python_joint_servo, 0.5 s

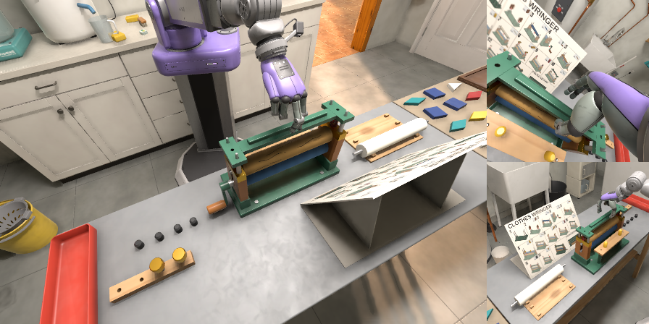R joints -32 99 40 -6 -63 10, 580 332 255, -1 -1 -100, 92 39 -1, 55, tips 15 13 122, 23 83 123, 6 83 123, -8 32 78, -18 32 70. Torso joints 654. Base. Camera 991 240 586, -65 -4 -76, 2 100 -7
arm.servo_j([-0.563, 1.731, 0.040, -0.112, -1.102, 0.177])
arm.gripper.move(0.055)
arm.move_thumb(0.015, 0.013, 0.122)
arm.move_index(0.023, 0.083, 0.123)
arm.move_middle(0.006, 0.083, 0.123)
arm.move_ring(-0.008, 0.032, 0.078)
arm.move_little(-0.018, 0.032, 0.070)
torso.move(0.654)
base.move(0.000, 0.000, 0.000)

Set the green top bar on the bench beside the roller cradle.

arm.servo_j([-0.565, 1.687, 0.039, -0.113, -1.056, 0.183])
arm.move_thumb(0.015, 0.012, 0.122)
arm.move_ring(-0.008, 0.031, 0.077)
arm.move_little(-0.018, 0.032, 0.071)
